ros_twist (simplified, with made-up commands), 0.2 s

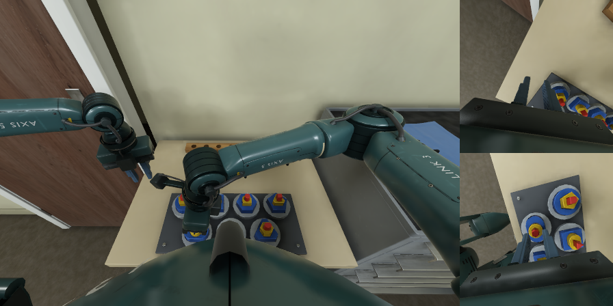R 284 84 91, 1 21 -98, 100 -1 0, 25. L 404 249 119, 0 0 -100, 31 -95 0, 26. Base. Head 0 46. Camera 110 0 514, 70 0 -72, 0 -100 0

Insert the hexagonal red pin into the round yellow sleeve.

right_twist: {linear: {x: 0.046, y: -0.152, z: 0.186}, angular: {x: -0.07, y: 0.00, z: 0.00}}
right_gripper: {position: 0.025}
left_twist: {linear: {x: 0.000, y: 0.000, z: 0.000}, angular: {x: 0.00, y: 0.00, z: 0.00}}
left_gripper: {position: 0.026}
cmd_vel: {linear: {x: 0.000, y: 0.000}, angular: {z: 0.00}}
head: {pan: 0.00, tilt: 0.00}
